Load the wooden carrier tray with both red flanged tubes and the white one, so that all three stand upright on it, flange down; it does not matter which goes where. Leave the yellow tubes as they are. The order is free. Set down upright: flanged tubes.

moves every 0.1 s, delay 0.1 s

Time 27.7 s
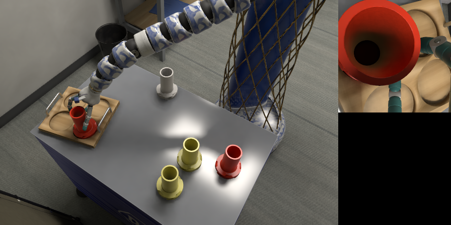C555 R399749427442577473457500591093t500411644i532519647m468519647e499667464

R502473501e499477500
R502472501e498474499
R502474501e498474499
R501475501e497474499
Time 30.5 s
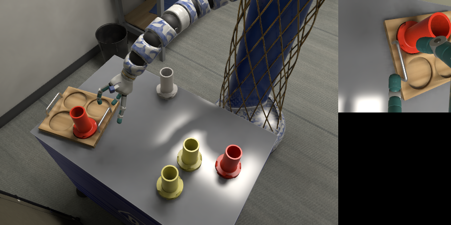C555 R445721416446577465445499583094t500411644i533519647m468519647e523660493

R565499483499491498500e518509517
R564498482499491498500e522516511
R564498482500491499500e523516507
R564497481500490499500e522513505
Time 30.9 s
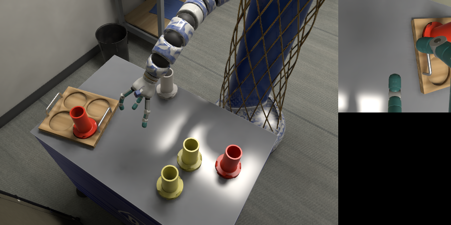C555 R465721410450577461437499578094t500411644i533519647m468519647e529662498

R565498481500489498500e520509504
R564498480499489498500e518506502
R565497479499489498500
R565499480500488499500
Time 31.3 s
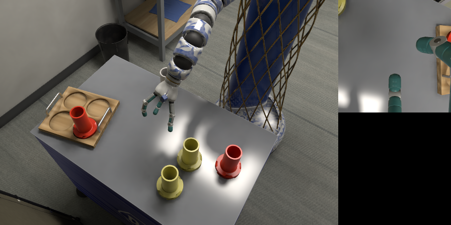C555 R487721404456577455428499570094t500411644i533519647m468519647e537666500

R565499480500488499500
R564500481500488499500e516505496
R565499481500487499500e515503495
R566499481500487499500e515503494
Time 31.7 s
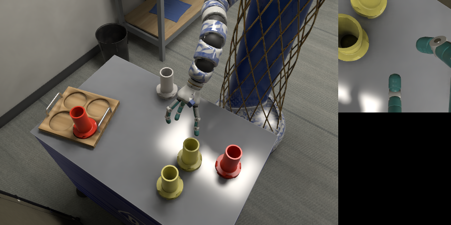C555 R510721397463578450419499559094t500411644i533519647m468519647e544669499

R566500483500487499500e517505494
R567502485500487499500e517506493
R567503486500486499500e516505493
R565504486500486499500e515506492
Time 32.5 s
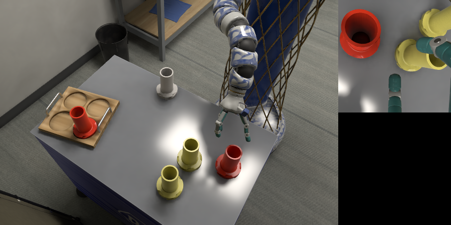C555 R554724387480578441405499532094t500411644i533519647m468519647e556672494

hold
hold
R501499501
hold
R501501500
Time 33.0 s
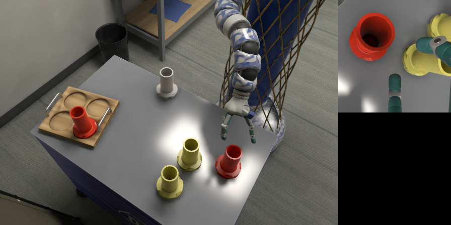C555 R557726386482579441404500529094t500411644i533519647m468519647e557674493

R499510495
R498521490
R496533485e502514485
R496540484e504517484
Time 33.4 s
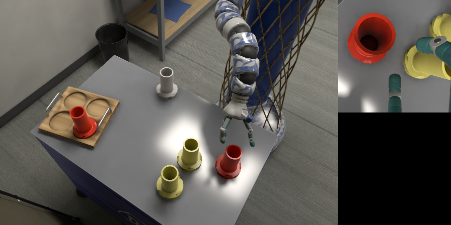C555 R556733383483579441404501529094t500411644i533519647m468519647e558677491

R495543485e505518484
R497540488500500501500
R499534493
R500525496
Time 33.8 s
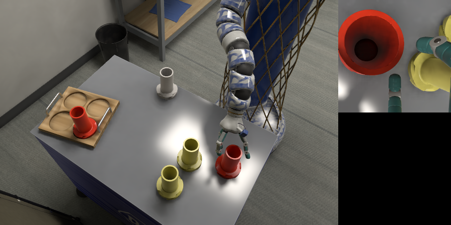C555 R555746379482579441404500529094t500411644i533519647m468519647e560682487

R501514499
hold
hold
hold
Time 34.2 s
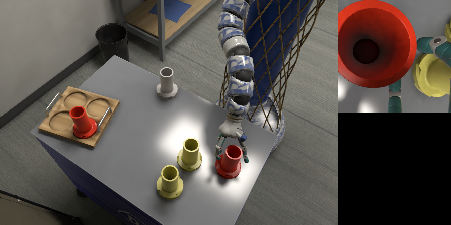C555 R555751378482579441404500529094t500411644i533519647m468519647e562685485

hold
hold
R500499500
hold
R500499500
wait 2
Rt500502501i498499500m501499500
Rt500512503i492495503m509495503
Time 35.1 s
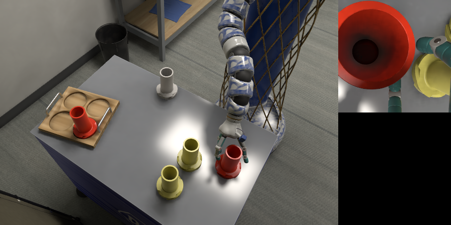C555 R554751378482579441404500529094t500411644i533519647m468519647e562685485

Ri490494501m510494501
Rt500512502i489493500m512493500
Rt500513500i486492497m514491497
Rt500514500i486492497m514492497
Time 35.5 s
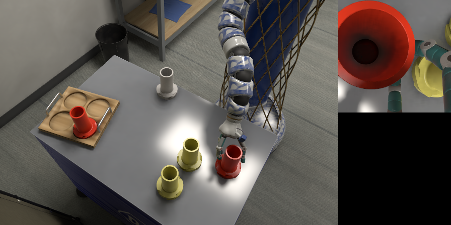C555 R555751378482579441404500529069t500424647i522513648m478513648e562685485

Rt500516498i487492496m514492496
Rt500516497i487492496m514492495
Rt500515498i486491495m513490494
Rt500513500
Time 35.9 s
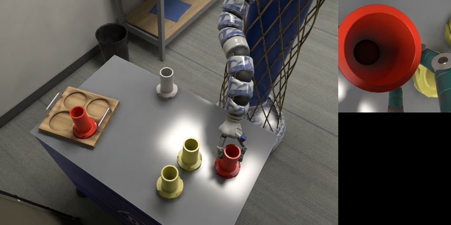C555 R554751378482579441404500529048t500435644i513509647m488510647e562685485

Rt500511504i489491494m510490494
Rt500513506m509490495
Ri491491494m508491495
hold
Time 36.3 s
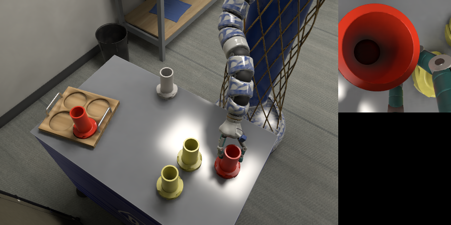C555 R555751378482579441404500529047t500434648i511509647m489509647e562685485

R500497501
R500485501
R500469500e490485500
R499451500e486476500
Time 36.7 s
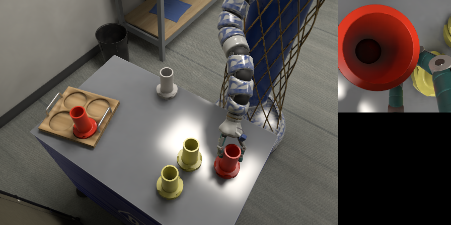C555 R554749378482579441404500529047t500434648i511509647m488510647e561685485

R499440501500501500500e484470499
R494434503
R491433505500502499500
R482436510500504500500
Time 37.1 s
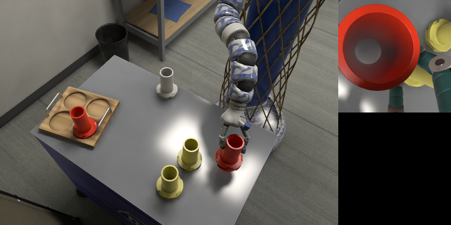C555 R552725378481579441405500531047t500434648i511509647m489510647e555673486

R474441515500506500500e482473507
R463452522500509500500e481476512
R453464526500511499500e480481517
R446475530500513500500e482486521
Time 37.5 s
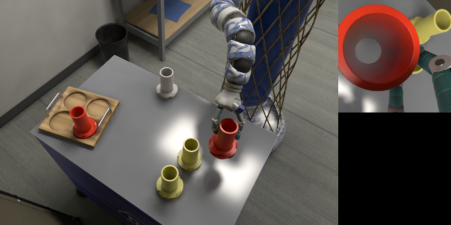C555 R542709383476579443407500538047t500434648i511509647m489510647e551666488

R443483532500513500500
R441489534500514500500
R442492534500514500500e485494521
R442494534500514500500e485494520
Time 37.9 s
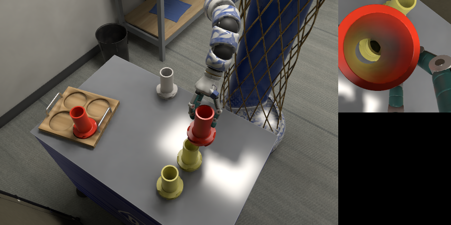C555 R522703394468579447415500552047t500434648i511509647m489510647e545662495

R442495534501513500500e484493519
R441496534500513500500e484495517
R441497533500513501500e484494516
R442497533500513501500e484495513
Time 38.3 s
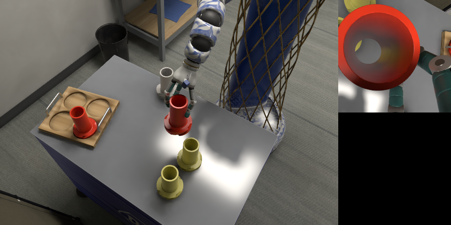C555 R500702406461579453424501565047t500434648i510509647m489510647e539660502

R442497532500513501500e484494512
R441497533500512501500e483494511
R441498533500512501500e482494510
R442498533500511501500e482494508
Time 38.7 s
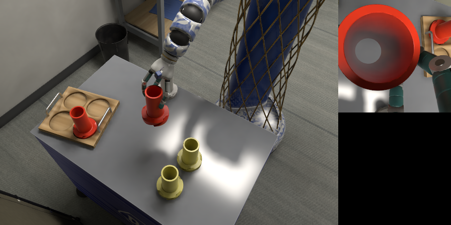C555 R478702417454579460435500576047t500434648i510510647m489510647e533658507

R442498533500511501500e481494506
R441498533500511501500e481494504
R442497532500510501500e480494502
R442498533500510501500e480494500
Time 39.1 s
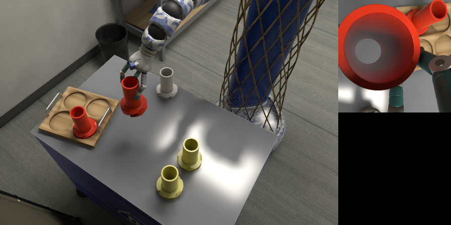C555 R457702428449579466445501584047t500434648i510510647m489510647e527656510

R442498532500510501500
R441498533500510501500
R441497532500509502500
R441498533500509501500
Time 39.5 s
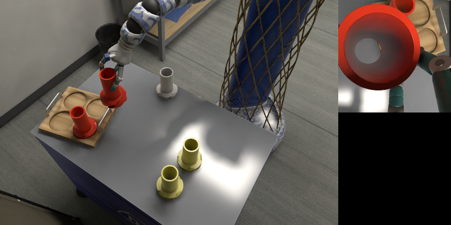C555 R435702440446580472455501589047t500434648i510510647m489510647e519654509

R442498532501508501500
R441496532500508502500
R443497532501508502500
R449498529501507502500
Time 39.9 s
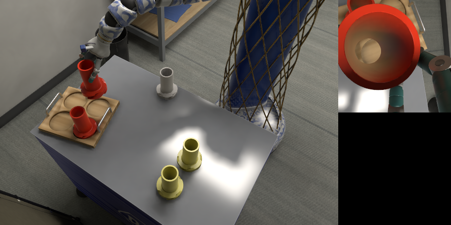C555 R414702452444579477464501593046t500434648i510510647m489510647e511651505

R455498524501506501500
R459497522500505501500
R461498521500505501500e474488476
R462498521501505501500e472491480
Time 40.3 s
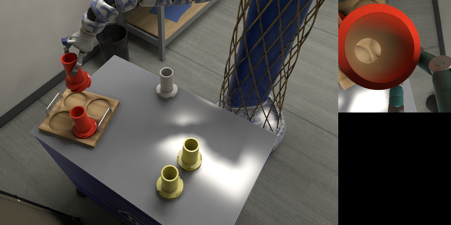C555 R396702461442579481471501596046t500434648i510510647m489510647e502647497

R463498520501504501500e470488482
R465495519501503501500e470481484
R471495515500502501500e473480488
R483497510501502501500e481488491
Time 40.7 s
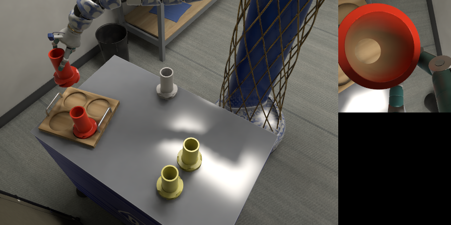C555 R383702467441579484475501597046t500434648i510510647m490510647e492642491

Re491495494
hold
hold
hold
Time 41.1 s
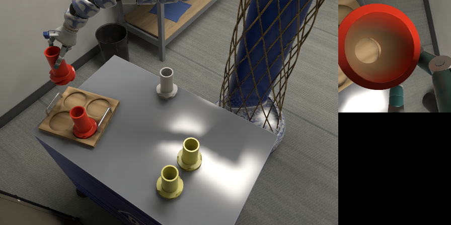C555 R380702469441579486476500597046t500434648i510510647m490510647e488640490

hold
R501498500
R502498500
hold
R502498500499500500500
hold
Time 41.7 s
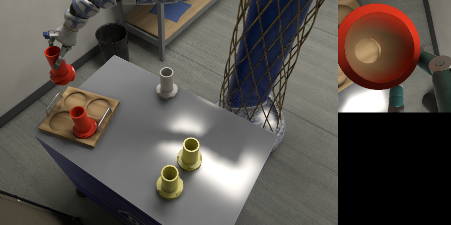C555 R380702469441579486476500597046t500434648i510510647m490510647e488640490

hold
hold
R501501500
R501507500e497505496
R502515501e498514496
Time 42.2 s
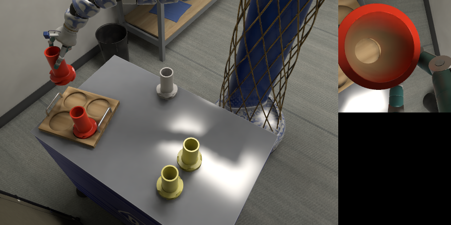C555 R380702469441579485476500597046t500434648i510510647m490510647e488640490

R502524501e498524497
R501530501e498527497
R501533502e497528497
R501531501e497528497
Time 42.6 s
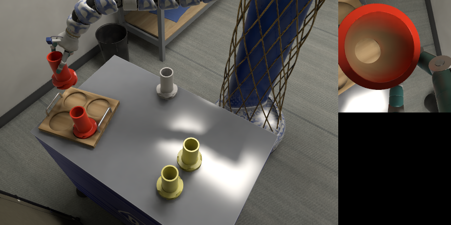C555 R380710469441579485476500597046t500434648i510510647m490510647e488648489

R502528501e498527498
R501526501e497526498
R501526501e497526498
R501526501e497526498
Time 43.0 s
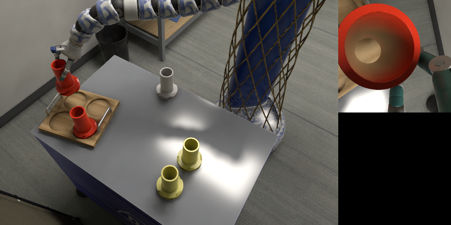C555 R380721469441579485476500597046t500434648i510510647m490510647e488658489

R501524500e498525498
R502518500e498522499
Re498513499
hold
